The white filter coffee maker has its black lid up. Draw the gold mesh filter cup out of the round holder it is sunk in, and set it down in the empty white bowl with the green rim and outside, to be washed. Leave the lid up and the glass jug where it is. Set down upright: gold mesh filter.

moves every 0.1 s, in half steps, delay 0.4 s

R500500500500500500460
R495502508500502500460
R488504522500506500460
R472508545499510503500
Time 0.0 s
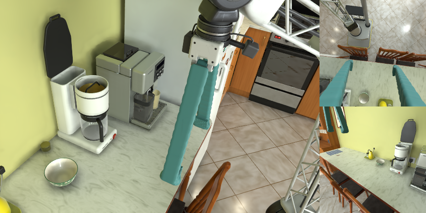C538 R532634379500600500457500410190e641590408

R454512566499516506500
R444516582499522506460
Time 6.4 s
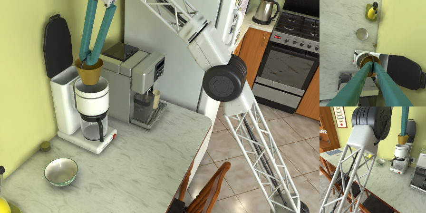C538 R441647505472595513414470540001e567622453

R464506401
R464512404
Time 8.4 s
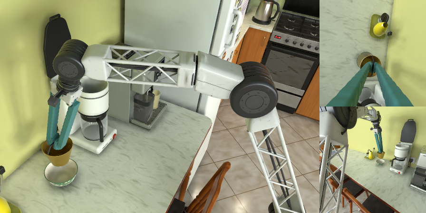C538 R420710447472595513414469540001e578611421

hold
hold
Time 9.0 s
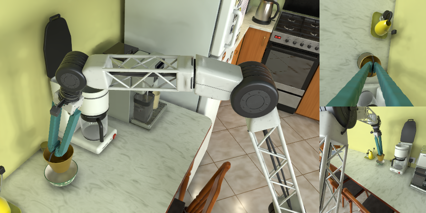C538 R420715446472595513414469540001e578611421

R499558498
R500548500
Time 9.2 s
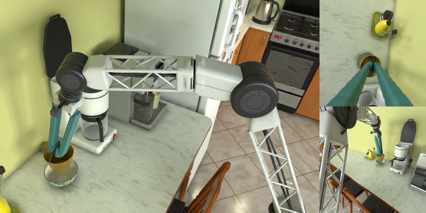C538 R420718446472595513414470540001e578611421

R501534502
R500524500500500500524
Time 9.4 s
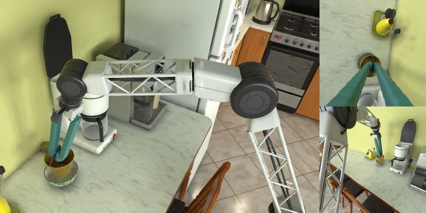C538 R420725445472595513414469540001e578611421

R500514500
hold
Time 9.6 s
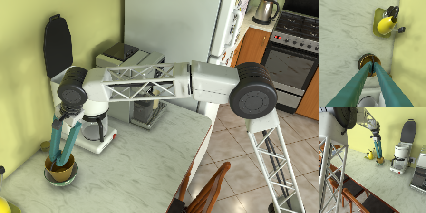C538 R420730445472595513414469540001e577611421

hold
hold
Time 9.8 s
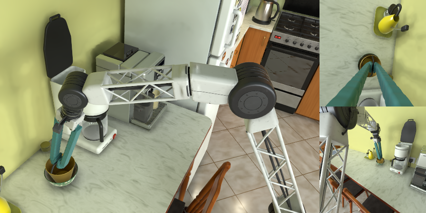C538 R420733445472595513414469540001e577611421

hold
R500500500
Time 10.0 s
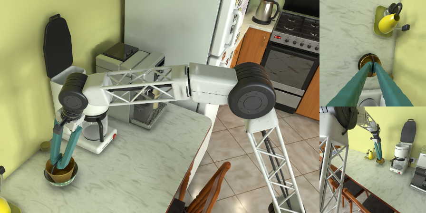C538 R420733445472595513414469540005e577611421

hold
hold
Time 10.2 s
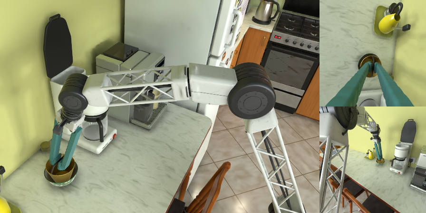C538 R420734445472595513414469540018e576612421

hold
R504486499500500500540
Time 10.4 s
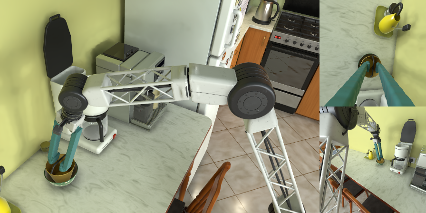C538 R420734445472595513414469540030e576612421

R509470496500500500540
R514448493500500500540
R515434490500500500540
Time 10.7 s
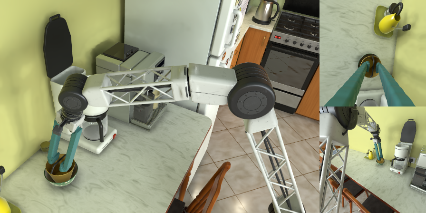C538 R420734445472595513414469540030e576612421

R518416488500500500540
R523408487499500498539
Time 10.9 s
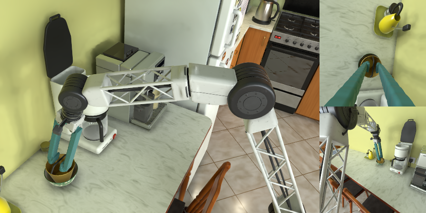C538 R421732445472595513414469540030e578611421

R527408487
R528418489
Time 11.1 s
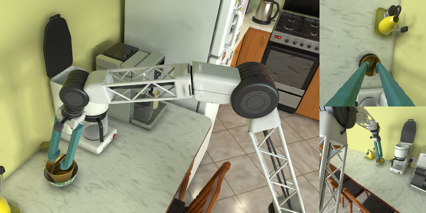C538 R422726444472595513414469540030e580609420

R521440491
R513460494
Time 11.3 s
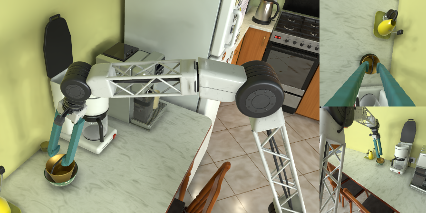C538 R424717443472595513414469540045e583608419

R505482497
hold
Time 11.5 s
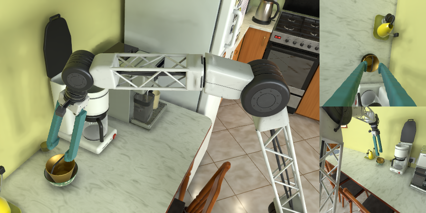C538 R427707442472595513414469540063e586606419

hold
hold
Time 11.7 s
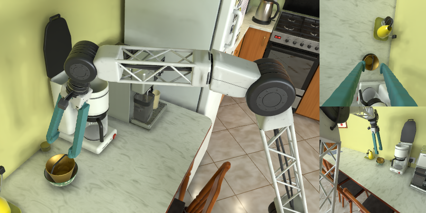C538 R429702441472595513414469540072e588606419

hold
hold
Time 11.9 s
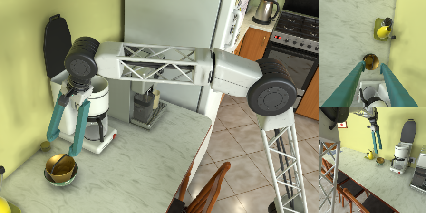C538 R430700440472595513414470540072e588606418

hold
hold
